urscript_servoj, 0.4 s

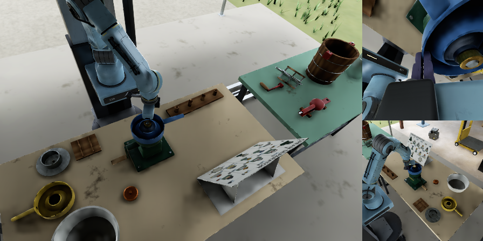R joints 26 27 42 118 -40 51 -39, 481 49 212, 0 -1 -100, 85 -53 1, 2. Torso joints 455. Base. Camera 1032 -191 973, -48 36 -80, 50 86 9
servoj([0.4457, 0.4753, 0.7252, 2.0663, -0.7001, 0.8903, -0.6801])
rq_move(247)
set_torso([0.455])
set_base([0.000, 0.000, 0.0000])

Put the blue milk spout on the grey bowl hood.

servoj([0.4420, 0.4700, 0.7236, 2.0796, -0.6998, 0.8756, -0.6669])
rq_move(255)
